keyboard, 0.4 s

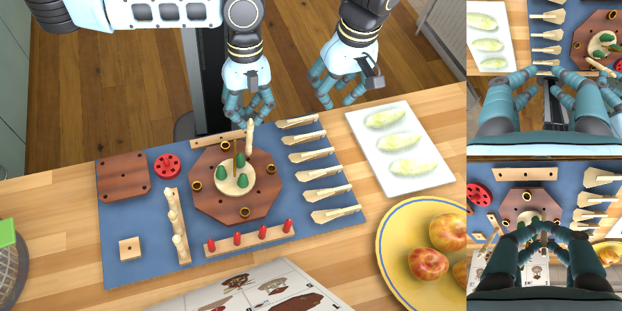R 26 571 428, 5 97 -24, 97 1 25, 0, tips 19 -6 130, 19 5 131, -19 12 131, -19 -13 131. L 183 509 431, 0 100 0, -97 -1 -25, 20, tips 19 18 131, 19 -18 131, -19 -17 131, -19 18 131. Base. Camera 738, 0 86 51, 100 0 0

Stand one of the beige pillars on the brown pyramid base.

R> f8
